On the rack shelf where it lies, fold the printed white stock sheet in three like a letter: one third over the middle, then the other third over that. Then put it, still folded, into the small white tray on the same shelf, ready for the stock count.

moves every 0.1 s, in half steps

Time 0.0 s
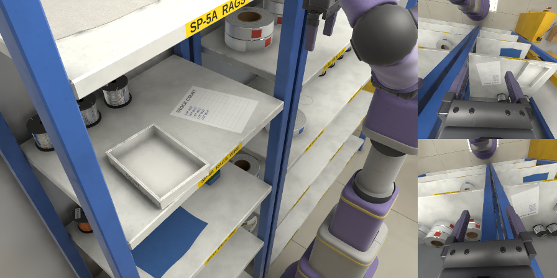C543 R572591457500600500436500423068e614555492 L552591418500600500436500423068e559560365

R504500500 L504498500
R504506500e483524508 L504504500
R506518501e464562518 L504520500e492524503
R504534500e456586517 L504534500e490540503
R502540500e458590511 L504540500e492544503
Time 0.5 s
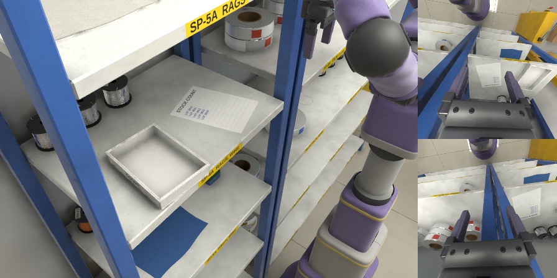C543 R572596457500600500436500423068e608566496 L552597418500600500436500423068e558565365

R504536500e465580504 L504536500e496542503
R506524499e474562499 L506522499e498530504
Re482532498
hold
R506500501
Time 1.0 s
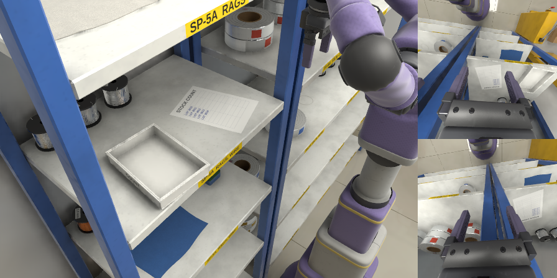C543 R572601456500600500436500423068e602579496 L552601418500600500436500423068e558572365

hold
hold
L498508500500468502500
L496518498498434502500
L492526497498424502500
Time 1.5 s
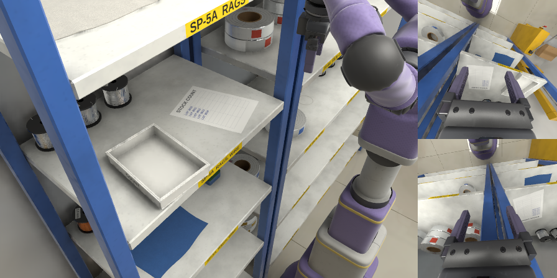C543 R572601457500600500436500423068e602579496 L551604417499600499465499407068e559571365

L488530497498426502500
L488532499498426500500
L486532498498424500500
L486532500498424502500
L486532502498424502500
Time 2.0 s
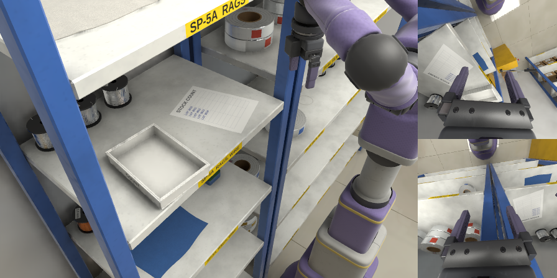C543 R572601457500600500436500423068e602579496 L546613417501600497536497407068e559571364

L486532502498426500500
L486532502498426500500
L485530504498424500500
L485530508500424500500
L483528510500426500500
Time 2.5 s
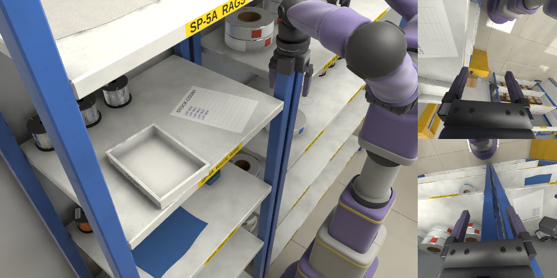C543 R572601457500600500436500423068e602579496 L540623418504600497589495455068e559568368

L483528510500426498500
L482528512500424498500e483500520
L480526512500424500500e478508517
L480524514500426500500e478508517
L482524516500426500500e481504522
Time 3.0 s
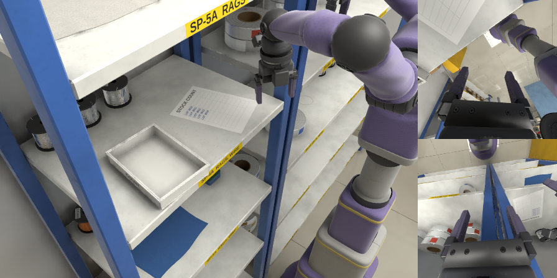C543 R572601457500600500436500423068e602579496 L534631422507600501596493526068e556568373

L480524516500424500500e479506520
L480522518500424498500e479506520
L477522519502424498500e477510519
L477522519502426500500e479508520
L477520519502426500500e481510520
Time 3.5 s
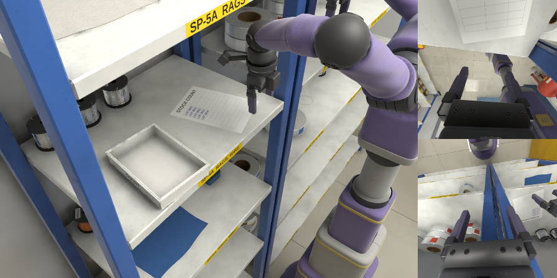C543 R572601457500600500436500423068e602579496 L526637427506600507554491583068e551569378

L477518519502424500500e479512520
L475518519502424500500e481510522
L475516521502424502500e479512524
L475516521502424502500e477518521
L475516521502424500500e479518522
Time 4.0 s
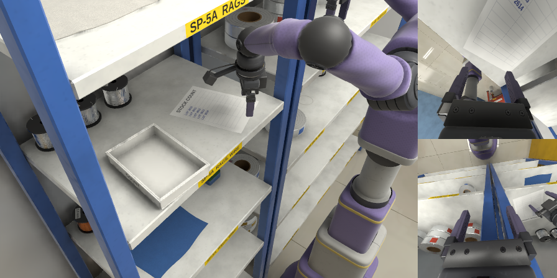C543 R572601457500600500436500423068e602579496 L518643433499599511484489598068e546572383

L475516521502424500500e479518524
L475514519502424502500e481518526
L478512517502424502500e483516526
L480510514502424502500e483516524
L487506510502424502500e486516518
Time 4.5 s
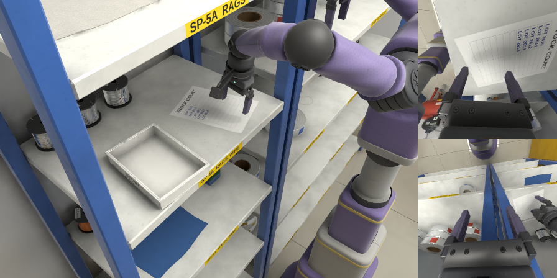C543 R572601457500600500436500423068e602579496 L510647438490599508422487562068e541576388

L493504507500430502500e492508519
L498502502500458502500
L502498500500486502500
hold
hold
hold
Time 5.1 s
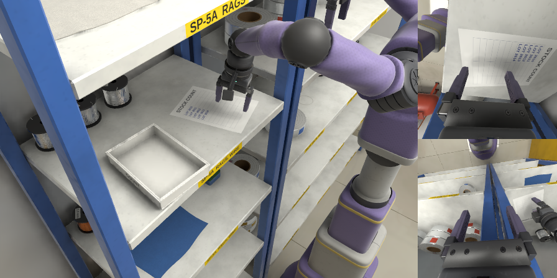C543 R572601457500600500436500423068e602579496 L509647438487599505409486540068e540577391

hold
L508498499
L510498499
hold
hold
L490510513499500494500
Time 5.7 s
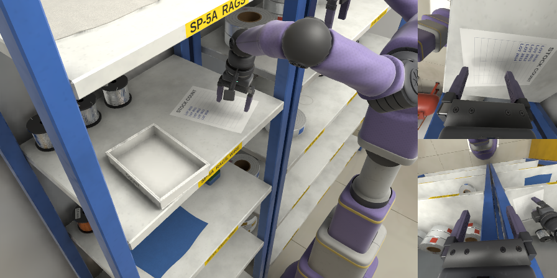C543 R572601457500600500436500423068e602579496 L510647438487599505409486540068e541577391

L474522527495502489500
L468526532494502487500
L470526531494500487500
L484524518497500490500
L497520508499500494500
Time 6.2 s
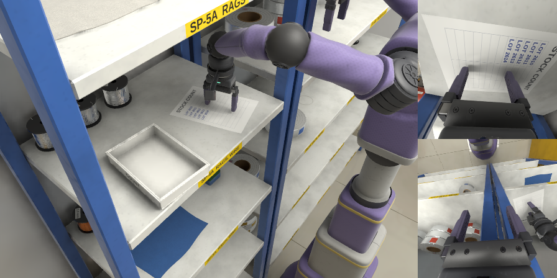C543 R572601457500600500436500423068e602579496 L502654446499600500409499541068e535585404

L504514500
L505510495500502500500
L507510479500506500500
L507510461498512500500
L505510442498518500500
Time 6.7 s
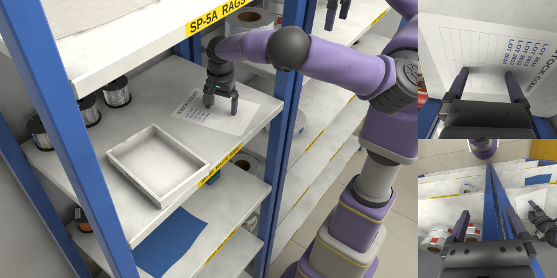C543 R573601457500600500436500423068e602579496 L502655442500600500411499545068e535586401

L505510428500520500500
L508508422500520500500
L507508424498522500500e505512440
L506508434498520500500
L506510448498514500500
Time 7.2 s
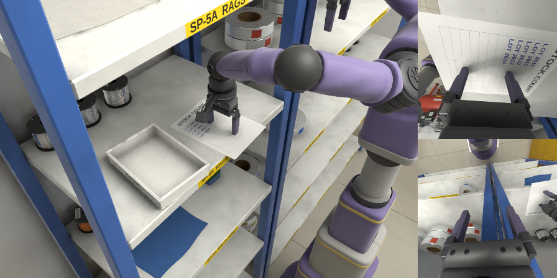C543 R573601456500600500436500423068e602579496 L503655424500600501421500561068e537587384

L506510470498508500500
hold
hold
hold
L509496491503500504500
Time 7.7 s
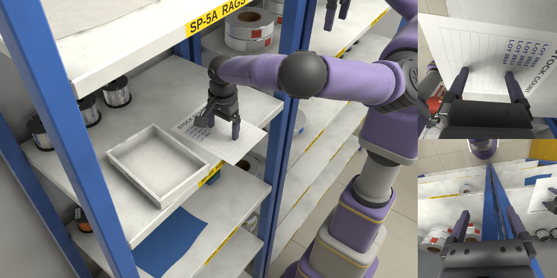C543 R573601457500600500436500423068e602579496 L503655421500600500423500564068e538587381

L516484486507500509500
L529480475510500513500
L545482465510500513500e534530418
L551484462512500516500e537566414
L538490467508498513500e535566432
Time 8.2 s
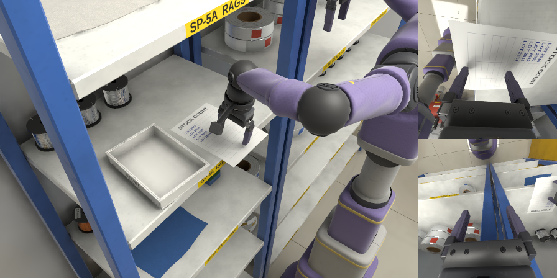C543 R572601456500600500436500423068e603579496 L510652413488599510424484563068e546595362

L525498479505498509500e523540465
L519502492505500507500e517518480
L519502496505502507500e516494488
L517502492505502507500e519468490
L520500486505500507500
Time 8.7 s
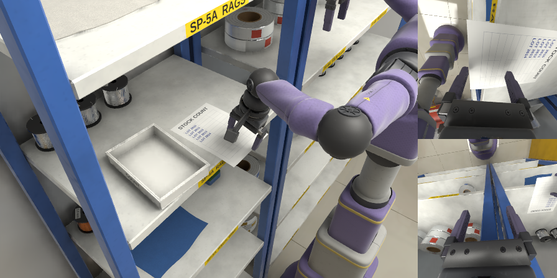C543 R572601457500600500436500423068e603579496 L515652411480597516426474562068e553596355

L520498486505500507500
L518500488505500507500
L509508493510500513500
L500516502517500522500
L491518511523500527500
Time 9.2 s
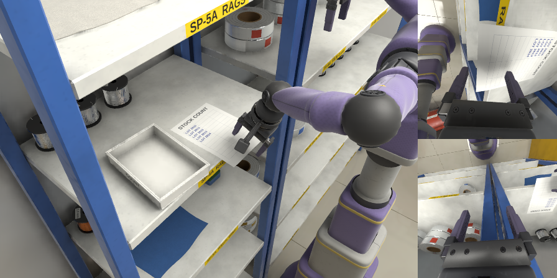C543 R572601456500600500436500423068e602579496 L517654408468591525430459559068e559588353

L482516518525500529500
L477516521523500527500
L477518521521500525500
L484516518516500520500
L492512513509500511500
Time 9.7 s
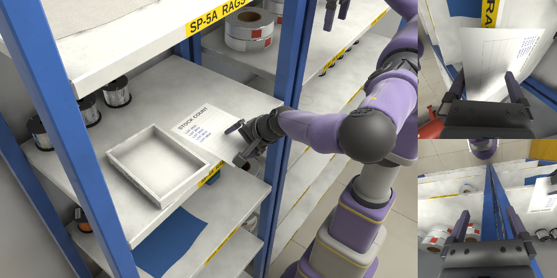C543 R572601456500600500436500423068e602579496 L511660414449575543443434548068e558596351

L497510508503500506500
L497510506501500504500e492522501
L498506502495498493500e489518505
L502498496482498480500
L506496497475500473500
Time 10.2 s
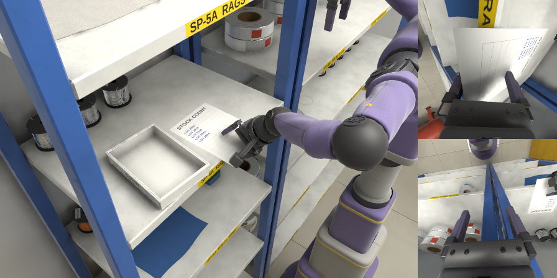C543 R573601457500600500436500423068e602579496 L510661415451578540440437550068e556599352

L508494497474500468500
L508494497474500468500
L508494497474502468500
L510494497474502468500
L510492497474500467500
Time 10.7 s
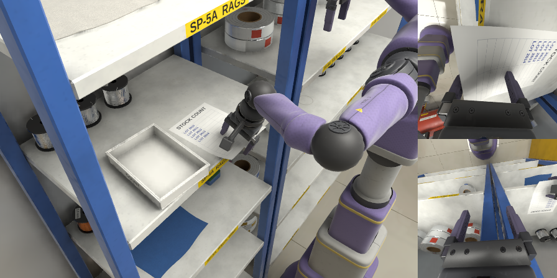C543 R572601457500600500436500423068e602579496 L510658414475595519427469561068e549606356

L508492499474500467500
L508492499474502468500
L504494502477502471500
L499494508479500475500
L492496513484500482500
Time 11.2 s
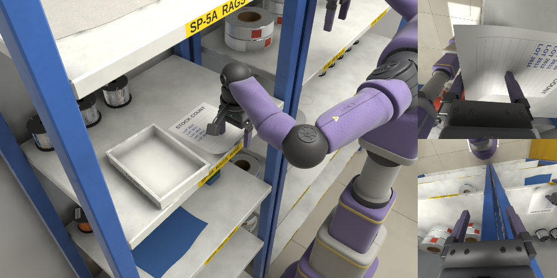C543 R572601456500600500436500423068e602579496 L510655415501600498423502564067e540618369

L488498517491502489500
L493502511
L500502504
L506502501498500498500
hold
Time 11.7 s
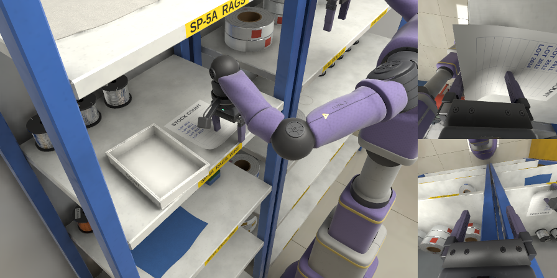C543 R572601457500600500436500423068e602579496 L507655417506600495423508564067e537620376

L506504499498502498490
L493504505498516498490e492494515
L478506515500536498490
L474506517500558498490
L478506511498576498490
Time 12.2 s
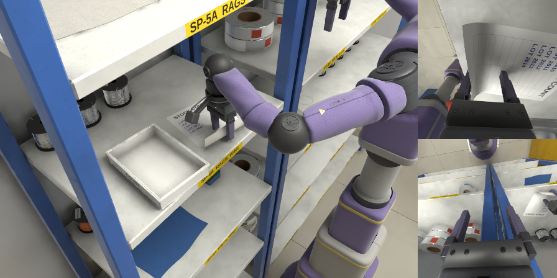C543 R573601456500600500436500423068e602579496 L502655419504600494442508581047e535619380

L483504506498586498490
L485504504500588500490
L487504504500586500500
L487504506498586500500
L487504508498586500500
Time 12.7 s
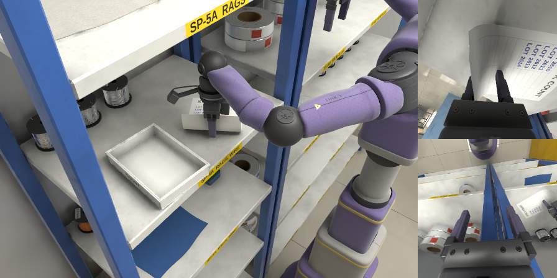C543 R572601456500600500436500423068e602579496 L496655421498600492519509598031e534618384

L489504511500586498500
L488504513500586498500
L488504515500586500500
L490504517500586502500
L492504517500586500500
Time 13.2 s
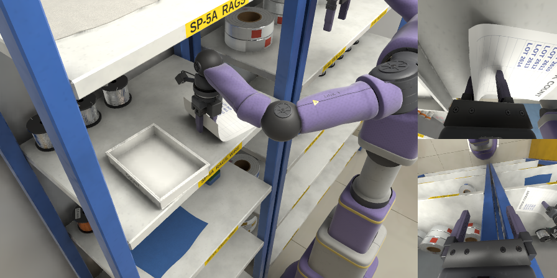C543 R572601457500600500436500423068e602579496 L492655425493600495584509553031e533617386

L494504515500588500500
L499504512500588500500
L505504511500586500500
L509504509502586502500
L509502507505586511500
